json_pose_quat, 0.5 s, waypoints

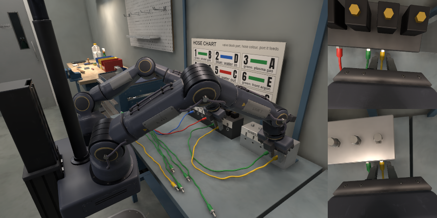R 640 -426 59, 34 0 -94, 1 -100 0, 26. L 635 -115 56, 34 0 -94, 0 -100 0, 22. Base. Camera -26 -769 575, 43 81 -41, 87 -49 -7
{"right": {"position": [0.640, -0.426, 0.059], "rotation": [0.001, -0.985, -0.003, -0.172], "gripper": 0.026}, "left": {"position": [0.635, -0.115, 0.056], "rotation": [0.001, 0.985, 0.000, 0.175], "gripper": 0.022}, "base": [0.000, 0.000, 0.000]}

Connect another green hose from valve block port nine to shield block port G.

{"right": {"position": [0.627, -0.426, 0.080], "rotation": [-0.001, -0.985, 0.010, -0.171], "gripper": 0.022}, "left": {"position": [0.626, -0.114, 0.077], "rotation": [0.000, 0.985, 0.006, 0.172]}}
